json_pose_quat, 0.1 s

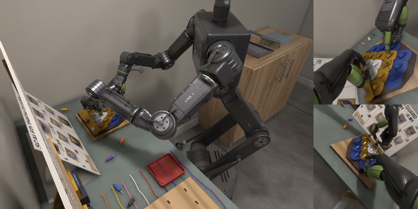R 485 -1 36, 2 3 -100, 59 80 4, 0, tips 33 78 94, 29 110 121, 5 40 64, -10 37 59, -22 38 55. L 571 137 72, 2 0 -100, -59 81 -1, 5, tips 20 -32 107, 18 -59 109, 6 -44 64, -10 -41 57, -22 -41 51. Base. Camera 293 935 753, 0 -78 -63, -100 2 -2
{"right": {"position": [0.485, -0.001, 0.036], "rotation": [0.006, 0.312, 0.950, 0.018], "gripper": 0.000, "thumb": [0.033, 0.078, 0.094], "index": [0.029, 0.110, 0.121], "middle": [0.005, 0.040, 0.064], "ring": [-0.010, 0.037, 0.059], "little": [-0.022, 0.038, 0.055]}, "left": {"position": [0.571, 0.137, 0.072], "rotation": [0.008, -0.308, 0.951, -0.002], "gripper": 0.005, "thumb": [0.020, -0.032, 0.107], "index": [0.018, -0.059, 0.109], "middle": [0.006, -0.044, 0.064], "ring": [-0.010, -0.041, 0.057], "little": [-0.022, -0.041, 0.051]}, "base": [0.000, 0.000, 0.000]}

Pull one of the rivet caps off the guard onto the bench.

{"right": {"position": [0.483, -0.003, 0.028], "rotation": [0.002, 0.313, 0.950, 0.000], "index": [0.028, 0.107, 0.123]}, "left": {"position": [0.522, 0.158, 0.071], "rotation": [0.002, -0.307, 0.952, -0.002], "gripper": 0.000, "thumb": [0.019, -0.046, 0.099], "index": [0.022, -0.042, 0.098], "middle": [0.006, -0.045, 0.062], "ring": [-0.010, -0.042, 0.056], "little": [-0.021, -0.042, 0.051]}}
